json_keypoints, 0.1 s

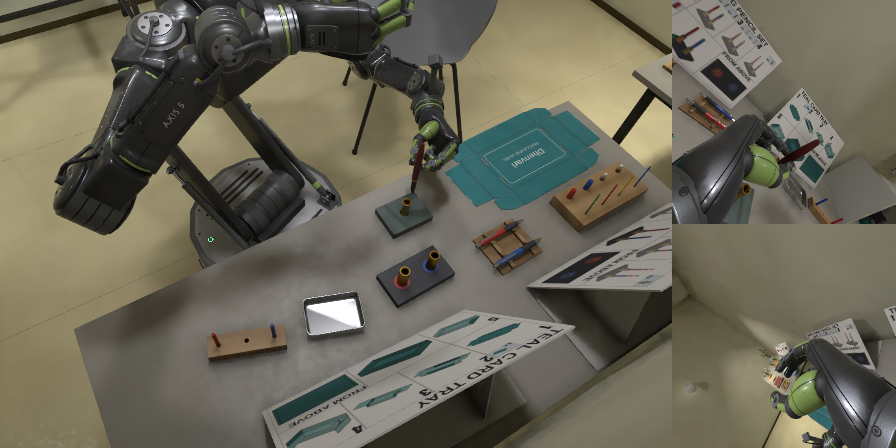R 412 -102 1267, 0 100 1, 100 0 0, 29, tips 15 25 124, 24 68 125, 6 69 125, -10 40 66, -21 39 60. L 491 -34 907, 0 -100 -1, -100 0 0, 2, tips 15 -34 124, 16 -58 126, 6 -45 64, -10 -42 57, -21 -41 52. Base. Camera 714 -633 1640, -31 45 -84, 80 60 3
{"right": {"points": [412.0, -222.3, 1266.3, 387.6, -102.3, 1267.1, 436.2, -102.3, 1267.3], "thumb": [14.9, 24.7, 123.9], "index": [24.0, 68.1, 125.0], "middle": [5.9, 68.6, 125.2], "ring": [-9.7, 40.1, 66.0], "little": [-21.0, 38.8, 59.9]}, "left": {"points": [490.9, 86.5, 907.6, 479.7, -33.5, 906.7, 501.8, -33.6, 906.7], "thumb": [15.3, -34.1, 124.1], "index": [16.3, -57.6, 125.7], "middle": [6.4, -44.9, 64.3], "ring": [-9.9, -41.9, 57.2], "little": [-21.4, -40.9, 52.3]}, "base": [0.0, 0.0, 0.000]}

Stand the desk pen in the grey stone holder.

{"right": {"points": [412.0, -222.1, 1266.5, 387.5, -102.1, 1267.1, 436.2, -102.1, 1267.3], "thumb": [15.1, 24.9, 123.9], "index": [23.9, 68.8, 125.0], "middle": [5.9, 69.4, 124.9], "ring": [-9.7, 40.3, 66.0], "little": [-20.8, 38.7, 59.9]}, "left": {"points": [494.3, 76.1, 900.8, 484.9, -43.9, 900.1, 504.9, -43.8, 900.1], "thumb": [16.9, -42.1, 121.5], "index": [17.4, -49.6, 123.6], "middle": [6.4, -44.9, 64.2], "ring": [-10.0, -41.3, 57.8], "little": [-21.1, -40.9, 52.3]}}
